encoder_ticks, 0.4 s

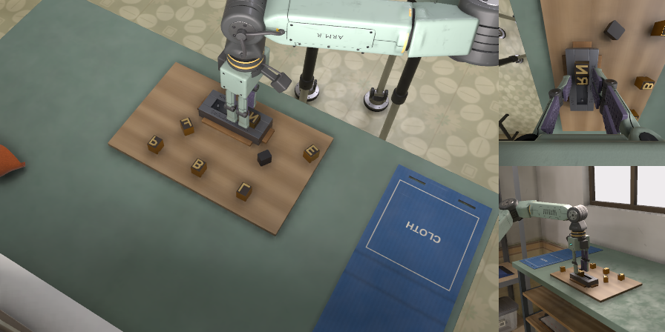R joints -25 112 84 113 68 87 -159, 584 -254 71, 0 0 -100, 94 -34 0, 36. Torso joints 564. Camera 1175 -147 926, -48 -8 -88, -18 98 1
1769,3322,3001,3330,2817,3037,243,36,564

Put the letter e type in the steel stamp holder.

1768,3329,2990,3323,2805,3046,247,36,564
